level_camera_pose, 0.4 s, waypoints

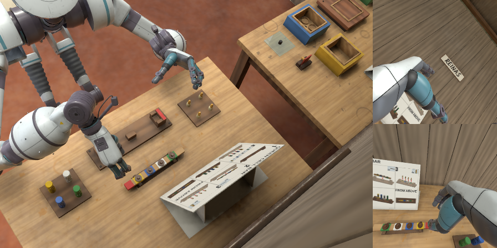R -50 1221 484, 35 93 9, 30 -2 -95, 43, tips 22 26 153, 30 89 154, 6 91 154. L 112 1094 737, -26 -13 -96, -92 34 20, 119, tips 21 14 152, 30 -130 154, 6 -130 154. Base. Camera 1449, 12 88 46, 99 -14 0
R488805371535593509530498405043t500500500i500500500m500500500 L528774434474487404408534520119t500500500i500500500m500500500 B500500500

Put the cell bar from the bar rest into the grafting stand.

R513826381496600496556499417046t500498501i500502501m500501501
